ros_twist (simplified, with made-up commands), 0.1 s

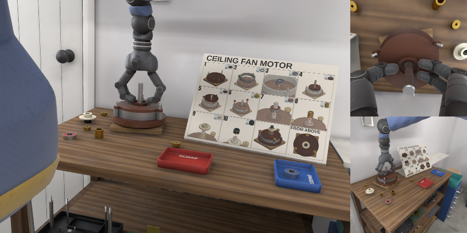R 855 -7 87, 0 0 -100, -5 100 0, 42, tips 0 -34 159, 15 31 161, -15 31 161. Base. Camera -189 -428 350, 93 26 -26, 29 -96 7

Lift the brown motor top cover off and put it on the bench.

twist: {linear: {x: 0.000, y: 0.000, z: 0.005}, angular: {x: 0.00, y: 0.00, z: 0.00}}
gripper: {position: 0.027}
thumb: {thumb_x: 0.000, thumb_y: 0.000, thumb_z: 0.000}
index: {index_x: 0.000, index_y: 0.000, index_z: 0.000}
middle: {middle_x: 0.000, middle_y: 0.000, middle_z: 0.000}
cmd_vel: {linear: {x: 0.000, y: 0.000}, angular: {z: 0.00}}
